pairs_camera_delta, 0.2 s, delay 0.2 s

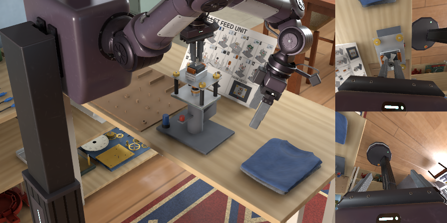R 218 4 1269, -38 82 43, -15 40 -90, 110. L 102 -193 1791, 2 84 55, -84 31 -45, 16. Base. Camera 1914, -1 -83 -55

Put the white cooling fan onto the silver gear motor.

R: position x=+0 y=+0 z=+0 | L: position x=+0 y=+7 z=+5 grip=-9 | base forward=+0 left=+0 turn_left=+0.0
